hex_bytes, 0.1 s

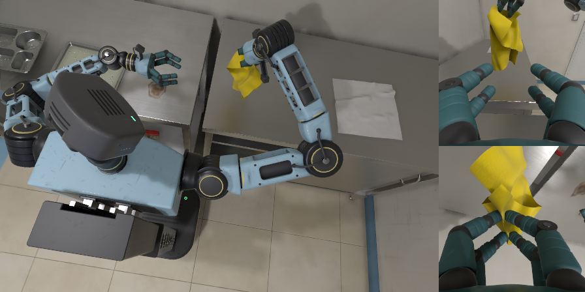R 154 642 544, -9 88 47, -96 4 -27, 0, tips 18 -18 129, 19 -2 128, -19 2 132, -19 -13 131. L -86 743 554, 99 5 -12, -12 0 -99, 49, tips 19 33 131, 19 -33 131, -19 -33 131, -19 33 131. Camera 1822, 9 93 35, 100 -9 0

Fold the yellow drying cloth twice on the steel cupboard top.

800800800800800800FFF8008008008008008008008008008008008008008008008008008008E4800800800800800800800800800800800800
